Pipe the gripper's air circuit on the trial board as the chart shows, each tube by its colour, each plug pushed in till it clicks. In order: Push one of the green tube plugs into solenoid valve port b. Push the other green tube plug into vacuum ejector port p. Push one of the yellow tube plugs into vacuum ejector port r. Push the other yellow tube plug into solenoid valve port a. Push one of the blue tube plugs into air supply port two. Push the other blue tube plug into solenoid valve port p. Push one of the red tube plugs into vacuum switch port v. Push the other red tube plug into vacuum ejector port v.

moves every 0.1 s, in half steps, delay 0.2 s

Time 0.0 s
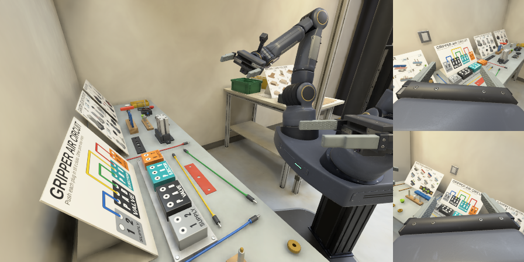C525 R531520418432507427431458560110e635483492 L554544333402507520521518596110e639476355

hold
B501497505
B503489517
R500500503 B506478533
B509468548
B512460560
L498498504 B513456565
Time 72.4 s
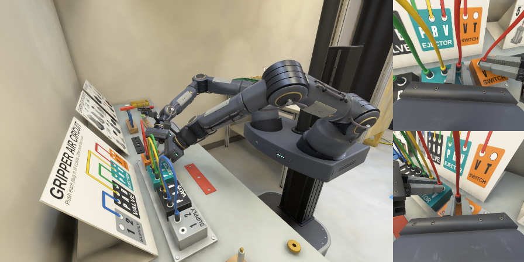C525 R444605408470552420406500535012e504552517 L452605393421559487484500599012e553526365

hold
hold
R503498497
R507496507 L514498501
R513492526 L532492503
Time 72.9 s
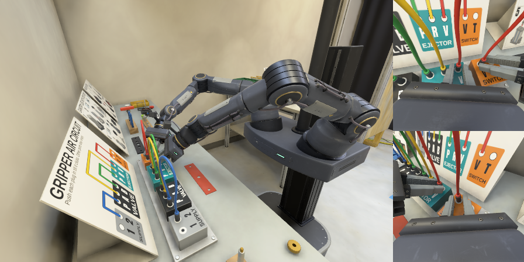C525 R444605408469552420407500536020e504551517 L452604393421560487484500599020e553526365

R522484539 L546484509
R533474543 L554476516
R545462540500498500539 L560466521501500501540
R556454535 L562454527
R562450533500500500500 L564450532
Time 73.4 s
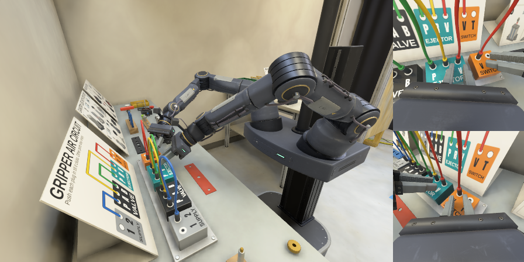C525 R448602415469552420407500536020e508548524 L460602395421559487484500599020e557521363

R564446532e545434535 L565446533
R548460524 L550460525
R525480510 L525480513
hold
R501500499
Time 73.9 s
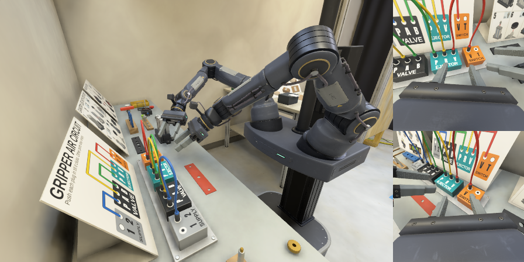C525 R463590424469552420407500536059e519533534 L476589403420559487484500599059e565509363

hold
hold
hold
L503498500
hold
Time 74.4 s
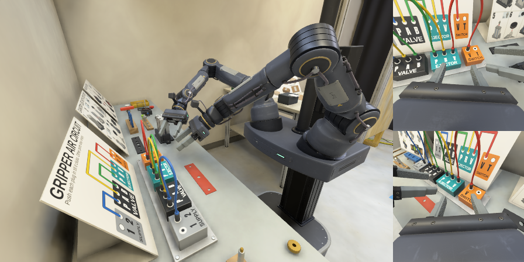C525 R463589424470552420407500536059e519533534 L476589403420559487484500599060e565508363

hold
hold
hold
hold
hold
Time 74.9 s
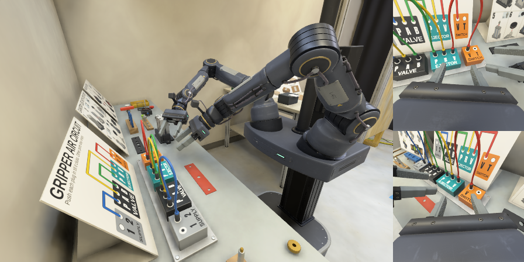C525 R463589424470552420407500536059e519533534 L477589403420559487484500599060e565508363

hold
hold
hold
hold
hold
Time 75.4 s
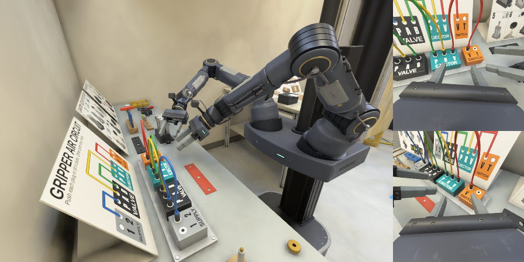C525 R463589424470552420407500536059e519533534 L477589403420559487484500599060e565508363

done
